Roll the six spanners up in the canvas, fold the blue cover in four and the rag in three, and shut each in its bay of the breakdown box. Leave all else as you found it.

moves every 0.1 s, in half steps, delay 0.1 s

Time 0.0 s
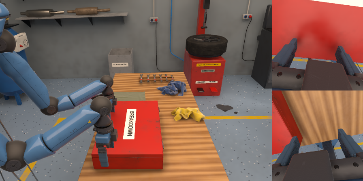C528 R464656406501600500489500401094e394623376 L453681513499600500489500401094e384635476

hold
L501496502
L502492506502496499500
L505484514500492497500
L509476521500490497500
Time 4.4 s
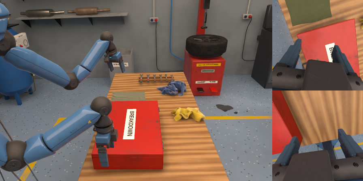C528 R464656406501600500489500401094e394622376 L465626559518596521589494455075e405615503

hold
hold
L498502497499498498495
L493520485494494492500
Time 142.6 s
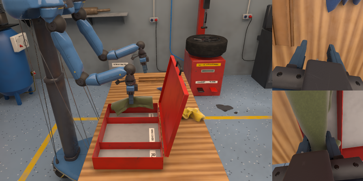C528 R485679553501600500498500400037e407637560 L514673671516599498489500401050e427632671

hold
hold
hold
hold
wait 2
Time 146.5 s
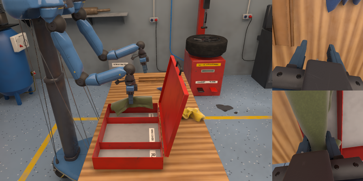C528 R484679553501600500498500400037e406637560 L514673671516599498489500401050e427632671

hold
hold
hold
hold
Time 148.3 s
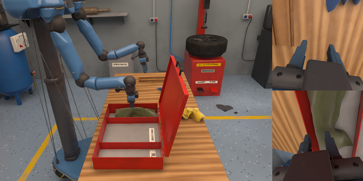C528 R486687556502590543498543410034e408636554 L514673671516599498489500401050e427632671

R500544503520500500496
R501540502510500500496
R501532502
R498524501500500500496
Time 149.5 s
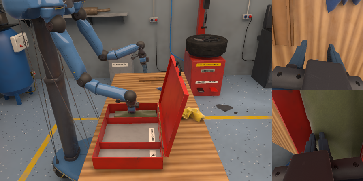C528 R486700557503582558498558418011e411634551 L514673671516599498489500401050e427632671

hold
R500500500500500500497
hold
hold
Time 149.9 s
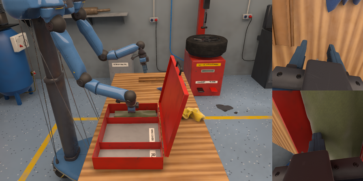C528 R486700557503582558498558418000e412634551 L514673671516599498489500401050e427632671

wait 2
R497482492492500499500
R491462485484500499500
R482450484477500500500
R474442482472500499529
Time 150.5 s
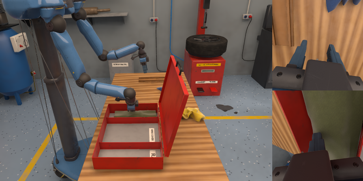C528 R485696555503585552498553415000e409635552 L514673671516599498489500401050e427632671

R460438481469500499500
R445440482466502499540
R433448486464502500540
R424456491467500500540
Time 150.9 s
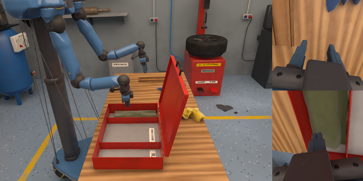C528 R476683551505595530498531405008e398638557 L514673671516599498489500401050e427632671

R429464494470500501540
R441472495473500501540
R452480497480500500539
R464486500484500499500
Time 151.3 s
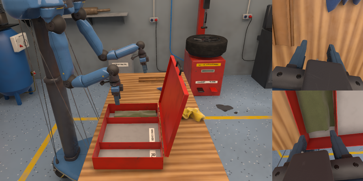C528 R460674549506600505498505400072e382640562 L514673671516599498489500401050e427632671

R480494500
hold
hold
hold
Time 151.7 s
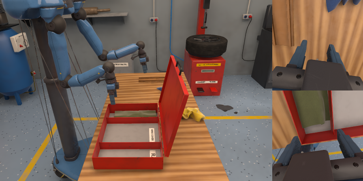C528 R456673549507600500498500400090e379640563 L514673671516599498489500401050e427632671

hold
hold
B501496500
B503486502
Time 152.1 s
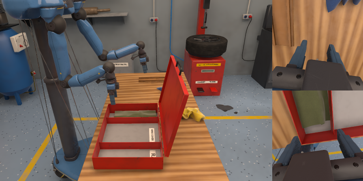C528 R456673549506600500498500400090e379640563 L514673671516599498489500401050e427632671

B505472504
B508460505
B511450506
B512445507
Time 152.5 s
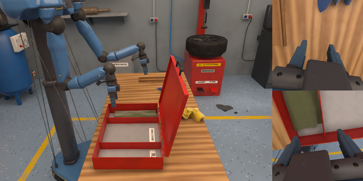C528 R460672534506600500499500400090e382640546 L515673657516599498490499400050e428632655

B511444507
B510449506
R498496507 B509457506
B507468505
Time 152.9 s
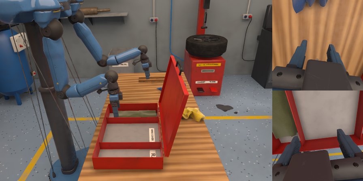C528 R464673512506600501501501400090e386640527 L518673637516599499492500400050e430632637

B504481503
hold
hold
hold
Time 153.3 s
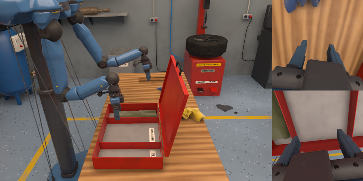C528 R466673506506600501502501400090e388640518 L519673631516599499493500400050e431632628

hold
hold
hold
L494498482501508502500
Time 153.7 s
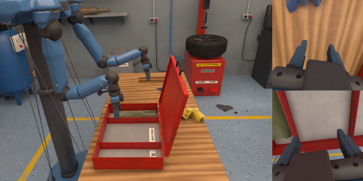C528 R466673507506600500502500400090e388640518 L518673632516599499493500400050e431632628

L485498468501516502503
L478500459501522502500
L472502448501526502500
L469502438502530503500
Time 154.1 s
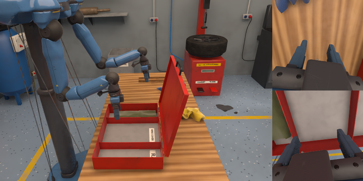C528 R466673507506600500502500400090e388640518 L515673624514599498479501402050e429633626

L466504430502532503496
L468504429504534502500
L472502431504534502500
L472504431502534503500
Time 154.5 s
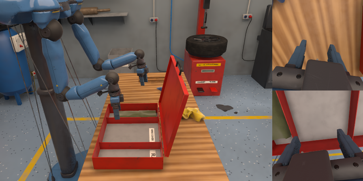C528 R466673507506600501502500400090e388640518 L508674609512599498455503411053e424635622

L472504431501534504494
L472504431502534503500
L472504431502534503500
L473504430502534503500
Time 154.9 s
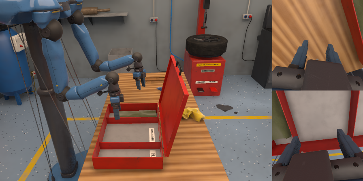C528 R466673507506600500502500400090e388640518 L502675594509600497433504426045e422635618

L476504430502534503500
L479504430502534503500
L482504428502534503503
L481506426502534503500
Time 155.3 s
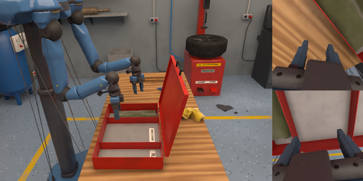C528 R466673507506600500502500400090e388640518 L496676576505600498414504449045e423634611

L479510428502534503497
L480512429502534503500
L480512432502534503496
L480514432502534503500
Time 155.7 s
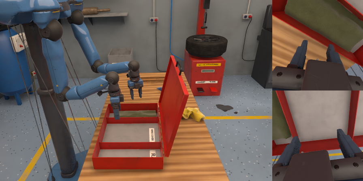C528 R466673507506600500502500400090e388640518 L492679560502600499404502473048e425632605

L481518434501532504500
L486518443500530503500
L490516455501526502500
L494516466501518502500
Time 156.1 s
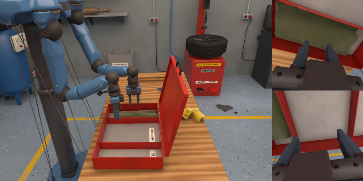C528 R466673507506600500502500400090e388640518 L489683547500600501400500496041e427629598

L498512474500514500500
L497508487500508500500
hold
hold
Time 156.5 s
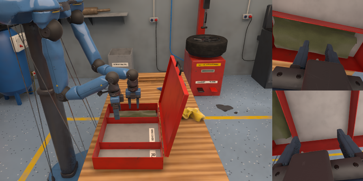C528 R466673507506600501502500400090e388640518 L488685544500600501400500503041e428628595

hold
hold
hold
L500498503
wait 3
L501508492500500500503
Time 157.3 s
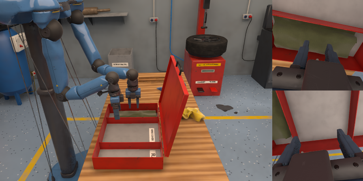C528 R466673507506600501502500400090e388640518 L488685544500600501400500503041e428628596

L505518484500500500497
L504530479
L503538478500500500495
L502540480
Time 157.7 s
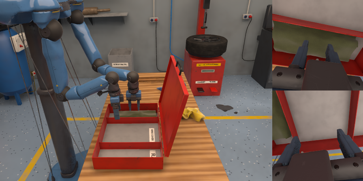C528 R466673507506600500502500400090e388640518 L489690540499600501400499503037e430625592

L501538489
L502530496
L502522499
L500512500
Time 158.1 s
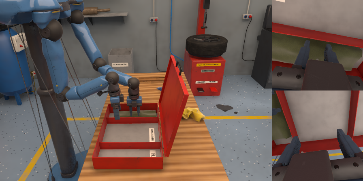C528 R466673507506600501502500400090e388640518 L490697538500600501400499503037e432624591

hold
hold
L497522502
L498544504
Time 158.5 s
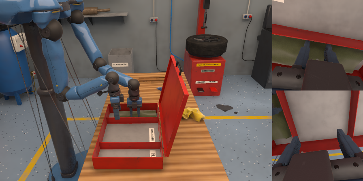C528 R466673507506600501502500400090e388640518 L490699538500600501400500503037e432624590

L500544503
L503532500
L500522500
L500514500500500500497
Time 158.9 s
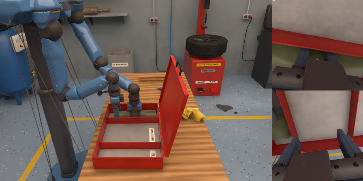C528 R466673507506600500502500400090e388640518 L490708538499600501400499503037e435621588

L500508500500500500509
hold
hold
hold
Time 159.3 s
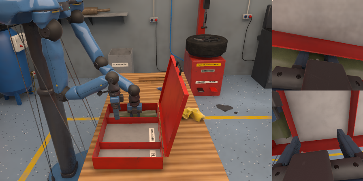C528 R466673507506600500502500400090e388640518 L490709538500600501400500503035e435621588

hold
hold
hold
L497508500
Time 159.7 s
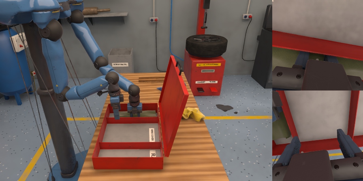C528 R466673507506600500502500400090e388640518 L490709538500600501400500503036e435621588

L498510497
hold
hold
hold
